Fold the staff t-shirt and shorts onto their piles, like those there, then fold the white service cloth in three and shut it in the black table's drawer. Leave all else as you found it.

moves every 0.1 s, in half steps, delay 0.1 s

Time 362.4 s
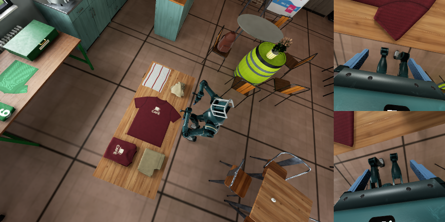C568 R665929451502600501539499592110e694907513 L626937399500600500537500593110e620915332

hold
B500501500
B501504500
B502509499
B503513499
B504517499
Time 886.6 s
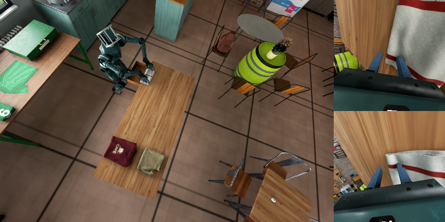C568 R499979545562575477430566528041e411900523 L519979605563574476431567526042e467918688

R467472515499498497503 L476470511500500500500
R458478518499500497500 L465474514498500496500
R452482519499500494500 L454480516499500494500
R448486522497500493500 L445488519499500494500
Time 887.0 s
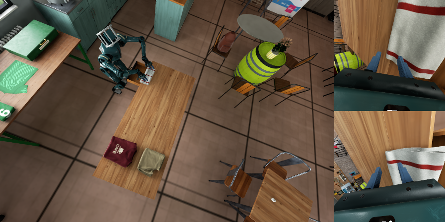C568 R492974549564574477431567527046e407896519 L514973607563573476431568525046e467915693

R447490521497500493505e486488489 L442490520497500493505
R446496522497500493500 L443496523497500493500
R444502521498500492508 L443500523498500492505e493502522
R439508521498500492500 L441508522496500491500e493508522
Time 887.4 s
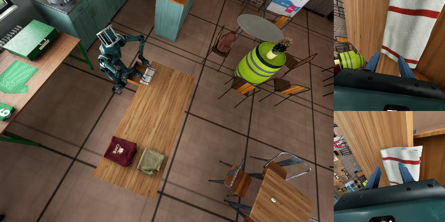C568 R481971553568570476435572525051e404895516 L501971612567570474435572524051e465916699

R439514521496500491505 L441512522496500491505e493516515
R454520516495502490500 L453520518496500491500
R472526511496502491510 L469526511496500491510
R487542506496500491500 L484540506496500491500
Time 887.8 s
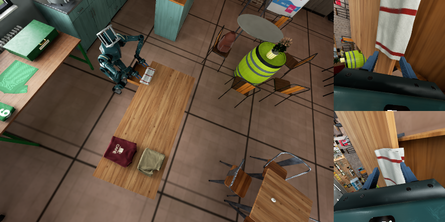C568 R469974558572564474441577524059e403898515 L489973616572564473440577522059e464919703

R497552501496500491509e519542515 L497550501496500491508
R511550498495500492500e533508533 L512550496498500492500
R524540492497500493503e546474558 L524542492498500492504
R540524485497500493500e542464560 L539528487497500493500
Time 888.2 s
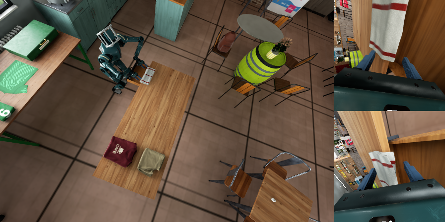C568 R468984558576558473446581522077e408905519 L488983616576558471445581520076e463926701

R551514480499500494500e527476543 L550516482496500495500
R545506481498500496500e514490523 L546506484498500496500
R530502486498500499496e507496512 L532500487499500497496
R512496496 L516494494499500497500
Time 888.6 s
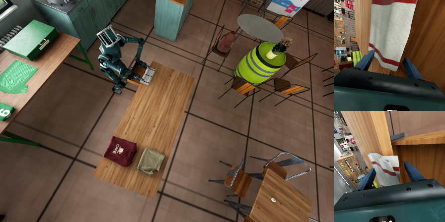C568 R477987554579554472450584520080e415900528 L498987613579554470449584518080e463928698

R503492499499500497489 L503492499499500497491
R496488502 L496490502
R494486501499500497485 L494486501498500499485
R493486503499500497500e502486508 L492484502499500497500
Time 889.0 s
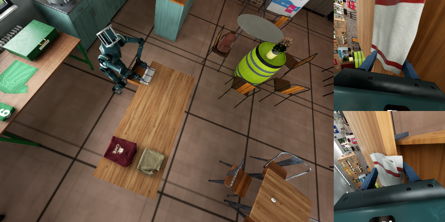C568 R479986554580553471451585520067e415899529 L499986613579553470450585518067e464927698

R492486502499500497485e502482511 L493486503499500497486
R492488502e502486508 L493490503499500497500
R494492501498500499500e501492503 L494494501
Re503498507 L496498502
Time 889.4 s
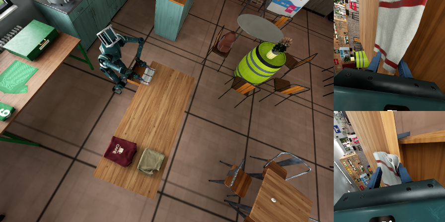C568 R477983554581552471452586520044e415895530 L498983613580551470452586518044e464927699

hold
L500500500
hold
R500500500500500500489 L500500500498500499489
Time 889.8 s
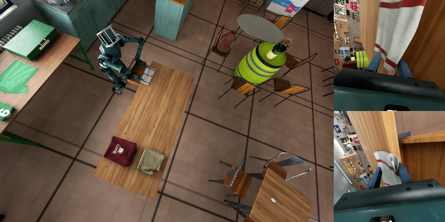C568 R477982554581551471452586519044e415895531 L497982613581551470452586518044e464927699

R498498503e497506493 L498500499
R495496504501502498481e496508491 L498500496499500497484
R493500503e502504501 L497502498
R494504501500500500488e505498510 L497506501500500500490
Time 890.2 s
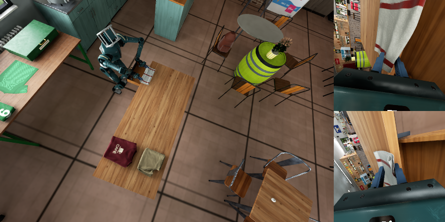C568 R476982555581551471453586519024e415896530 L497982613581550469453587517025e463927699

R494506501e505496510 L496508502500500500490
R496506502500500500494e505498508 L494508501500500500493
R496506502e505502508 L494506501
R496506502500500500495 L496504500500500500495
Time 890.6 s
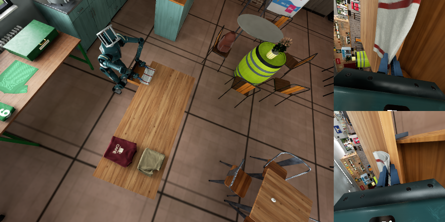C568 R475983555581551471453586519004e416895531 L496984613581550470453587517009e463928699

L497504501500500500495
R497502501
L499502502
hold
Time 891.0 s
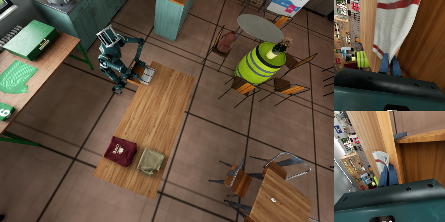C568 R475984556581551471453586519003e416896532 L496984613581550469453587517008e463929699

hold
R500502500
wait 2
R498496499501500503500 L500494500501500503500
R498490499501500506500e489492484 L500488500501500506500
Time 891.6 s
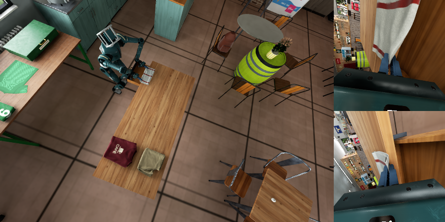C568 R474984556581551471453586519003e416896532 L496985614581550469453587517008e463929699

R498482499504500509500e478490467 L500480500505500508500
R499476497504500512500e473488464 L500474500505500510500
R499472497504500512500e472486466 L499472502504500512500
R500472500504500512500e474488469 L499472502505500515490
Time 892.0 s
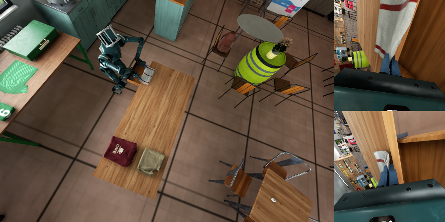C568 R474980555578556472448583521003e412894527 L495981613578555471449584519004e464925700

R502474501505500515500e475490472 L500472500506500516500
R503474499505500515500e476490475 L501474498506500513500
R504478498505500510500e480492480 L503478499505500510500
R503482499505500508500e485496486 L503484499504500509500
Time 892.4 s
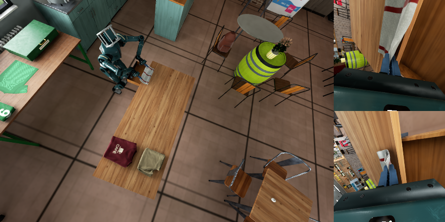C568 R474974555571566474439575524003e407891521 L495974613571565473439576522004e464919700

L501492498
hold
L500500500
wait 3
R502490497501500506500e495496497 L504492500502500504500
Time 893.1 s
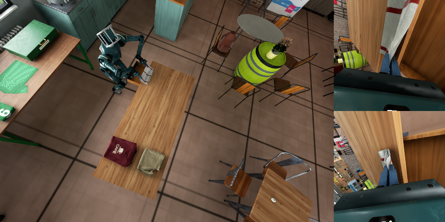C568 R475972555569568475437573525003e405891519 L496973613569567474437574523004e465917700

R505480496502500511500e488492490 L508482498504500509500
R508470495505500515500e485486490 L509470496506500513500
R507464497505500518500e484476495 L507462497506500516500
R504458498507500519500e484466499 L506458499507500519500
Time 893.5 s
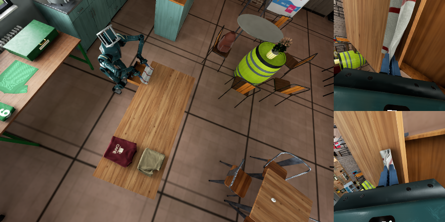C568 R476969555564573477432568526003e403889517 L497969613565572476433570525004e465913700

R502456501507500519500 L503458499509500520500
R499454502506502520500 L497456501509500520500
R495454504508500521500 L493454503508500521500
R492452509508500521500 L492452509508500521500e498462496
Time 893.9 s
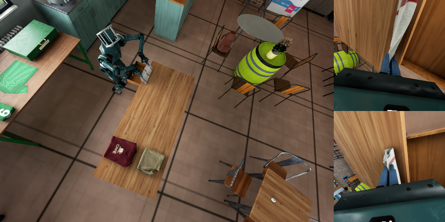C568 R476959554553582480423557530003e400882517 L498960613554581480424558529004e465906699

R490452512509500520500 L488452511508500521500
R483466515509500520500 L483464513509500520500
R477482518506500520500 L478480517507500519500
R466496523507500519500 L468496525507500519500
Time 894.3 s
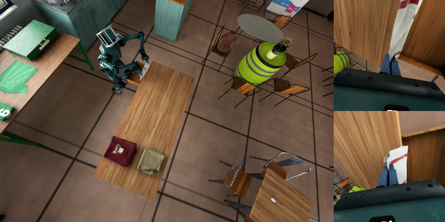C568 R474950557540591486416542533003e397877518 L495950615541590485416544532004e465900698

R458506528506500516500 L460506529506500516500
R467514519504500512500e502496504 L465514521506500513500
R482520510502500511500 L480520509505498510500
R492530505502500508500 L493530503503498507500
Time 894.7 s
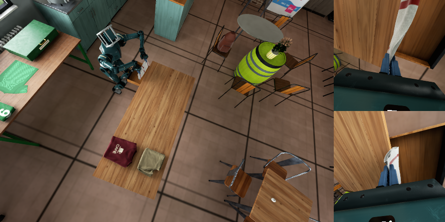C568 R466951562529595490411531534003e398877519 L487951620530595489411532534004e464900701

R494540501503500507500 L497538501501500506500
R497548501 L497548501
R500552500502500504500 L499554502502500504500
R500548500 L499550502502500504500
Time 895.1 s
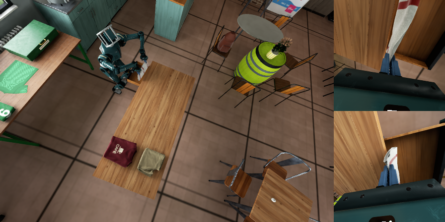C568 R465959563525597491410526535003e400880519 L486959620526596490410528534004e465903701

R500536500 L500536500501500503500
R497520501 L499520502
hold
L500500500
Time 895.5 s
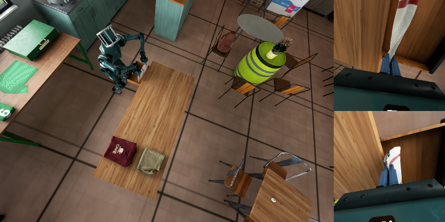C568 R465967563523597492410525535003e402884519 L486967621524597492409526534004e465907700

hold
hold
hold
L500498500
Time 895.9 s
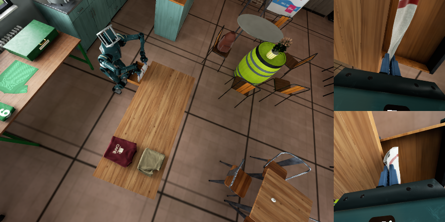C568 R465967563523597492410525535003e402884519 L486967621524597491409526534004e465907700

hold
hold
hold
hold
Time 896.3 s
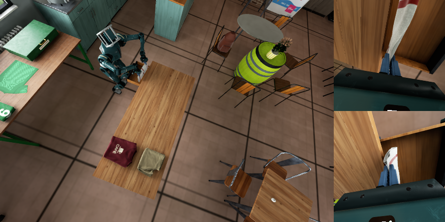C568 R465967563523597492410525535003e402884519 L486967621524597491409526534004e465907700

hold
hold
hold
hold
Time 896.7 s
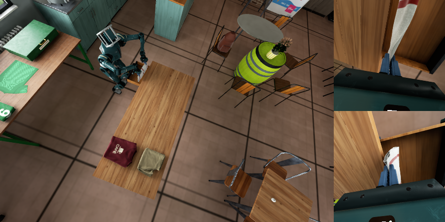C568 R465967563523597492410525535003e402884519 L486967621524597491409526534004e465907700

hold
hold
R504506498 L504508498
R507514497 L508516495
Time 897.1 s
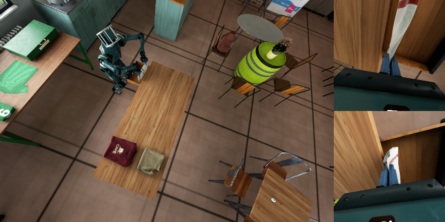C568 R465967563523597492410525535003e402884519 L486967621524597491409526534004e465907700

R509524496 L509524496e503506492
R509530496502502501500 L507530497e501506498
R506532499e510516504 L504534498
R500534500e508514503 L500534500
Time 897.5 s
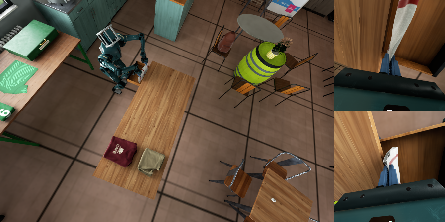C568 R467972562523597492410524536003e404887519 L488972620524597491409526534004e466908699

R494532501e508512503 L494532501
R489534502 L491534504
R487530506 L488532504498500499500
R484528506 L484528506
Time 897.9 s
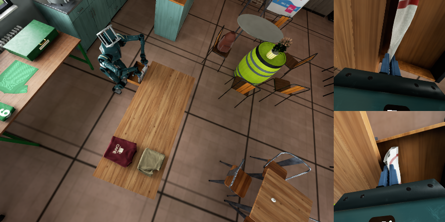C568 R466979562523597492410524536003e406890520 L487979620524597492409526534004e466911698

R484526506499500497500 L483526508
R481526507 L481526507
R476526511 L477524507498502499500
R475524510498500499500 L475524510499500497500
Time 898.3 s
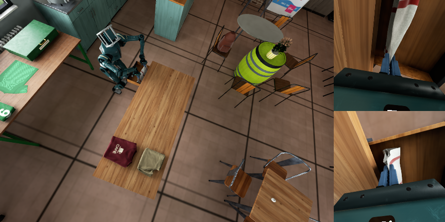C568 R462985564524597492410526536003e407893520 L483985621525596491410527534004e465914700

R473524509 L475524510
R473524509e498518492 L475524510
R473524509501500498500e496532488 L475524510498500499500
R475522510e496530488 L475522510
